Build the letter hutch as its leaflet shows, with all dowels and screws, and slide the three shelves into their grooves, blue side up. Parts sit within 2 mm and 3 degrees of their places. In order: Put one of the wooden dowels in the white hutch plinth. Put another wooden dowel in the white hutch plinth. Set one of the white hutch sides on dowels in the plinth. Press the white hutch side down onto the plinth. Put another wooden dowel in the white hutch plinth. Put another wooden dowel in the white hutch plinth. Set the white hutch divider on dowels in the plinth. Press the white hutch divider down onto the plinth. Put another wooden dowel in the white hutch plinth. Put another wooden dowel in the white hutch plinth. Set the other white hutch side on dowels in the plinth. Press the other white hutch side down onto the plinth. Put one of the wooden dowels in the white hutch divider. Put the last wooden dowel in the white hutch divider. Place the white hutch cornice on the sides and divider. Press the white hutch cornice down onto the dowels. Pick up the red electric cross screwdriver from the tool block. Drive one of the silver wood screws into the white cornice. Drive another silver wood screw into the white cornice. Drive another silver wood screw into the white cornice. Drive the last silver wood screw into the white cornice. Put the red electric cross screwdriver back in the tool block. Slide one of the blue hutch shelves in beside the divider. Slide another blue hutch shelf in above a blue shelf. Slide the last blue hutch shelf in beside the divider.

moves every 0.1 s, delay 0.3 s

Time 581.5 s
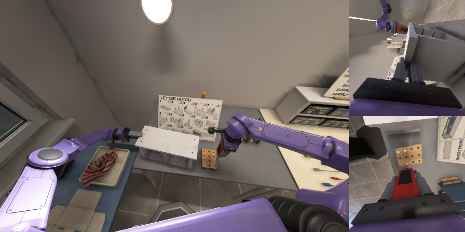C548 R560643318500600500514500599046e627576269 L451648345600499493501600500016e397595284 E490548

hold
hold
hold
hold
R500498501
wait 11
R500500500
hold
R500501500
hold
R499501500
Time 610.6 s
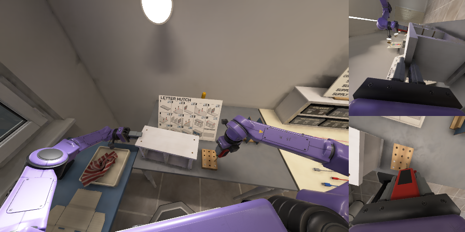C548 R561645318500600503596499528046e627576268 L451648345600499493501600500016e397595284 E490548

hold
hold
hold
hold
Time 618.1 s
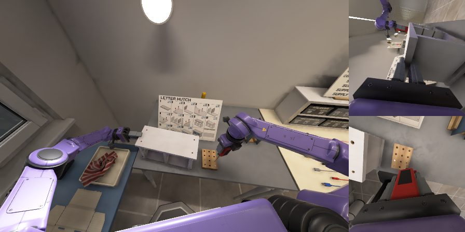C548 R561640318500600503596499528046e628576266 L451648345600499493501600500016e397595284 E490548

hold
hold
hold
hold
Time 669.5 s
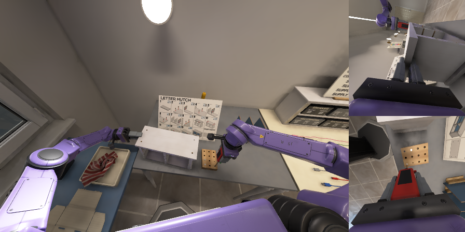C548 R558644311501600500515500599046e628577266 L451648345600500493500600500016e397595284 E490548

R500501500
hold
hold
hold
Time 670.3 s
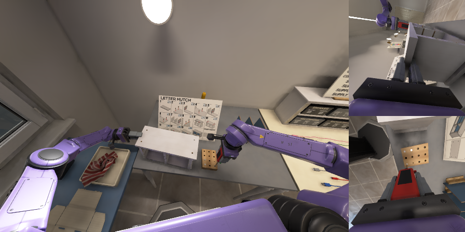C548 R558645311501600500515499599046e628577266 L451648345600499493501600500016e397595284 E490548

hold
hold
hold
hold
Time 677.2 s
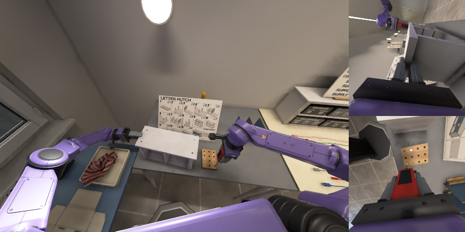C548 R559645311499600501515500599046e628578264 L451648345600500493500600500016e397595284 E490548

hold
hold
R500500500
hold
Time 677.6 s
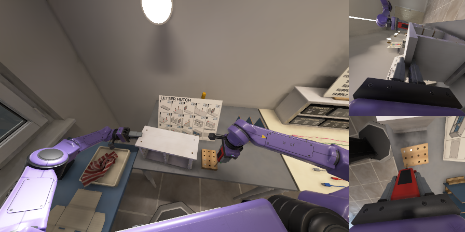C548 R559645312499600500515500599046e628577264 L451648345600500493500600500016e397595284 E490548

R500501500
hold
R500502500
hold
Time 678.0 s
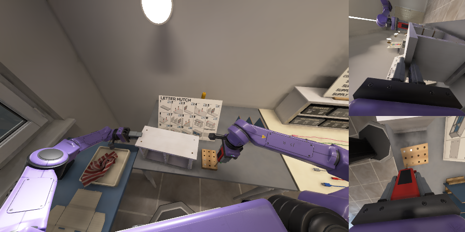C548 R559645312499600501515500599046e628578264 L451648345600500493500600500016e397595284 E490548

R500501500
hold
hold
R500500501
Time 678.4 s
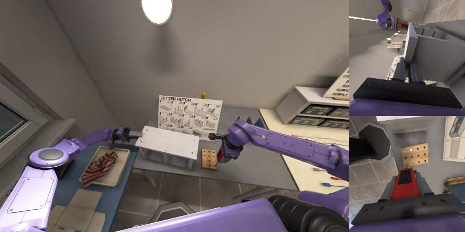C548 R559645312499600501515500599046e628578264 L451648345600499493501600500016e397595284 E490548

hold
hold
R500499500
hold
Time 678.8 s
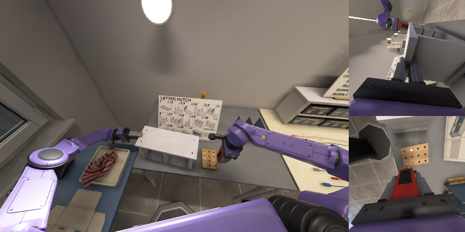C548 R559645312499600500515500599046e628578264 L451648345600500493500600500016e397595284 E490548

hold
hold
hold
hold
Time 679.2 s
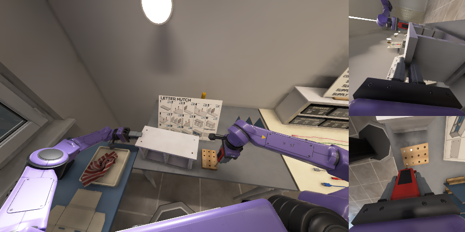C548 R559645311499600500515500599046e628578264 L451648345600500493500600500016e397595284 E490548

R499501500
R499502500
R500503500
hold
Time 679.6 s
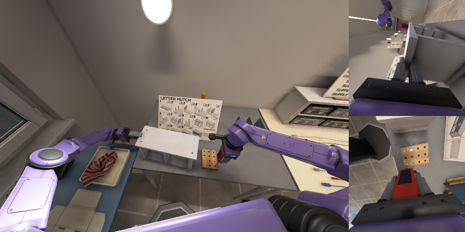C548 R559645311499600500515500599046e628578264 L451648345600500493500600500016e397595284 E490548

hold
R500502500
hold
hold
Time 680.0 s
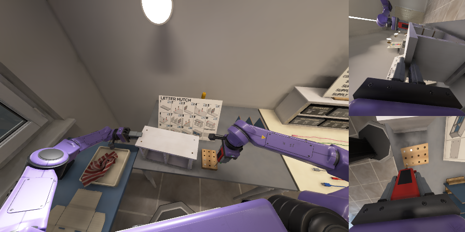C548 R559645312499600501515499599046e629578264 L451648345600500493500600500016e397595284 E490548

hold
hold
hold
R500501501
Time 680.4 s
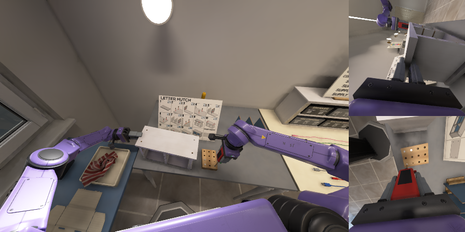C548 R559645311499600501515500599046e628578264 L451648345600500493500600500016e397595284 E490548

hold
R500502501
hold
hold
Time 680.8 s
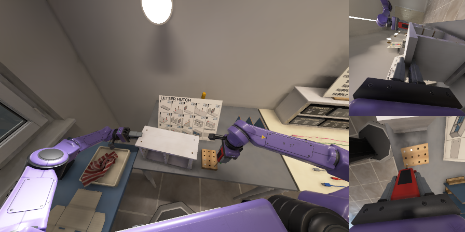C548 R559645312499600500515500599046e628578264 L451648345600500493500600500016e397595284 E490548

hold
R500501500
hold
R500500500
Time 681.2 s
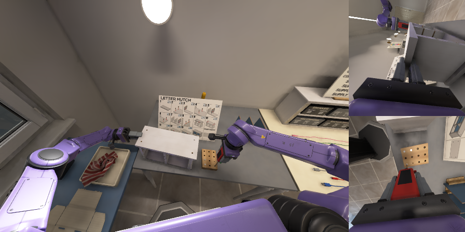C548 R559645312499600501515500599046e628578265 L451648345600500493500600500016e397595284 E490548

hold
R500499500
hold
hold
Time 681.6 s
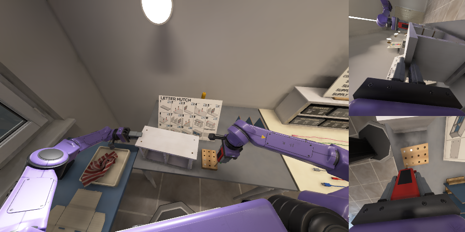C548 R559645311499600500515500599046e628578264 L451648345600500493500600500016e397595284 E490548

R500500501
hold
hold
hold
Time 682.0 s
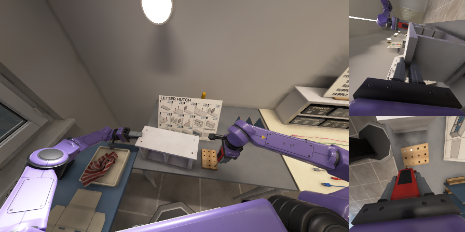C548 R559645311499600500515500599046e628578264 L451648345600499493501600500016e397595284 E490548

hold
hold
R500499500
hold
hold
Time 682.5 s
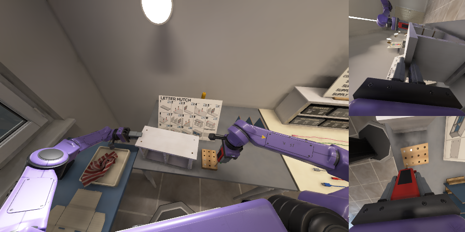C548 R559645312499600500515500599046e628578264 L451648345600499493501600500016e397595284 E490548

hold
R499500501
hold
hold
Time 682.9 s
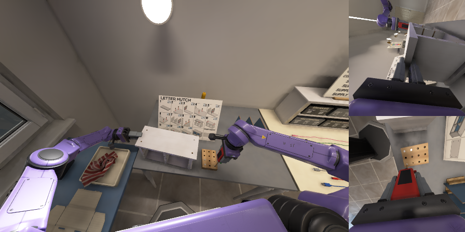C548 R559645311499600500515500599046e628578264 L451648345600499493501600500016e397595284 E490548

R500500500
hold
hold
R500499501
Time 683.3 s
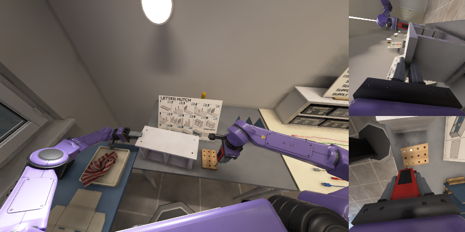C548 R559645312499600500515500599046e628578264 L451648345600499493501600500016e397595284 E490548

hold
hold
R499499500
hold
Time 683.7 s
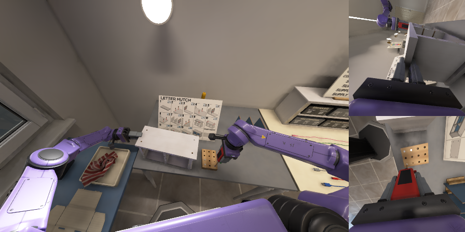C548 R559645312499600500515500599046e628578264 L451648345600499493501600500016e397595284 E490548

R499500500
R500500500
hold
hold
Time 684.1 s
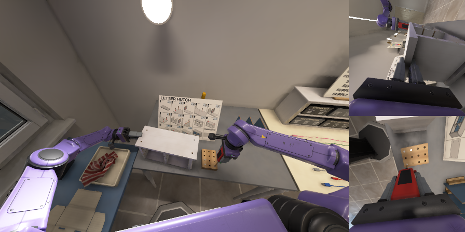C548 R559645312499600500515500599046e628578264 L451648345600499493501600500016e397595284 E490548

hold
hold
hold
R500499500
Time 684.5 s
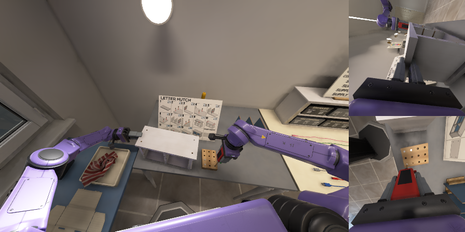C548 R559645312499600500515500599046e628578264 L451648345600499493501600500016e397595284 E490548

hold
hold
hold
hold
R499498501
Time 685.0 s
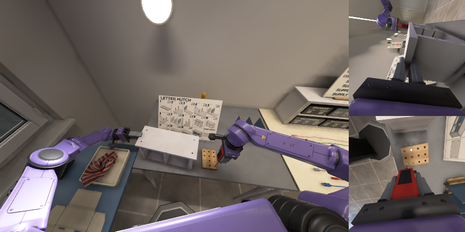C548 R559645311499600500515500599046e628578264 L451648345600499493501600500016e397595284 E490548

hold
R500497501
R500497500
R500496500
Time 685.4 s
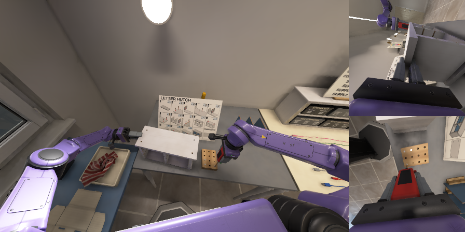C548 R559645312499600500515500599046e628577264 L451648345600499493501600500016e397595284 E490548

hold
R500497500
R500497500
R500496500
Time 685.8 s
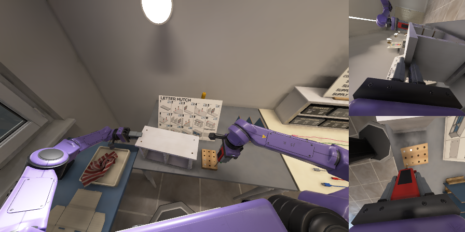C548 R559644312499600500515500599046e628578264 L451648345600499493501600500016e397595284 E490548

hold
R499497500
R499497500
R499497500
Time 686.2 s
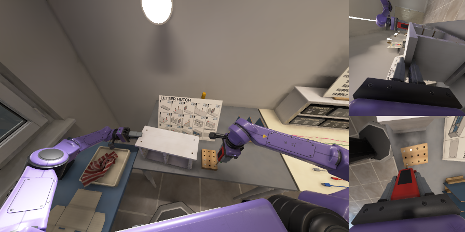C548 R559643312499600500515500599046e628578264 L451648345600499493501600500016e397595284 E490548

R500497500
R500497500
R500497500
R500497500
